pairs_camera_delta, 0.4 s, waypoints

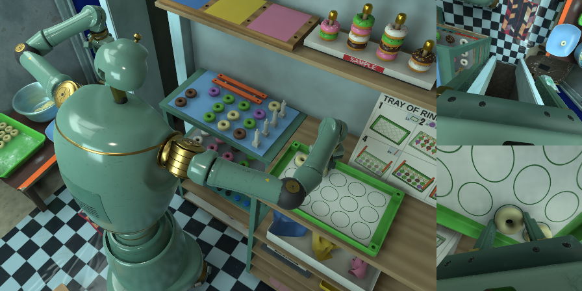R 378 83 1316, 3 64 77, -99 14 -7, 53. L -472 -365 1535, 4 64 77, -82 -42 38, 110. Base. Camera 1105, -3 -64 -77

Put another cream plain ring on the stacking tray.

R: position x=+0 y=+0 z=+3 grip=-6 | L: position x=+0 y=+0 z=+1 rotation rx=+0.1 ry=-0.4 rz=-0.3 | base forward=+0 left=-1 turn_left=+0.0
